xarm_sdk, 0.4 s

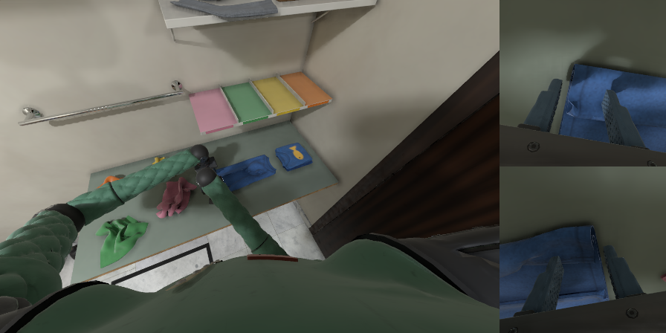R 567 107 798, 22 -4 -97, -22 97 -9, 46. L 684 137 794, 12 -6 -99, 23 -97 9, 46. Base. Head -9 54. Camera 133 -6 1603, 57 -9 -82, -15 -99 0
right.set_servo_cartesian([567.3, 106.9, 798.4, -174.7, 12.0, -166.3])
right.set_gripper_position(357)
left.set_servo_cartesian([684.3, 137.2, 794.4, 174.8, -5.8, 13.6])
left.set_gripper_position(357)
base.move(0.0, 0.0, 0.0)
head.move(-8.6, 54.4)

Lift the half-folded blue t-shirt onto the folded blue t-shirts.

right.set_servo_cartesian([566.5, 104.1, 782.5, -175.1, 12.1, -166.4])
left.set_servo_cartesian([684.8, 134.0, 780.9, 174.8, -5.8, 13.6])
base.move(0.1, -0.2, 0.0)
head.move(-8.7, 54.3)
